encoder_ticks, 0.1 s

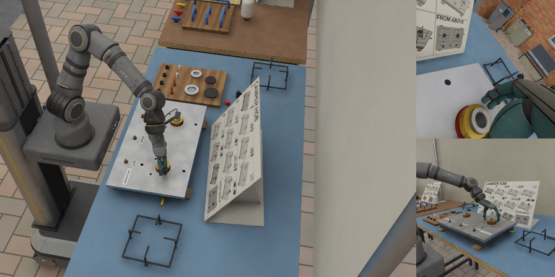R joints 114 -27 93 114 -4 42 59, 443 -150 67, 0 0 -100, 30 -95 0, 62, tips 13 2 104, 20 77 106, 6 77 106. Torso joints 460. Base. Camera 713 -1008 1229, -9 65 -76, 98 17 3
3350,1739,3106,3344,1998,2532,2725,62,13,2,104,20,77,106,6,77,106,460,0,0,2048

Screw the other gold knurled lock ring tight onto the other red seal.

3109,1936,2876,3436,1916,2360,2433,62,13,1,105,20,77,105,6,77,105,460,0,0,2048
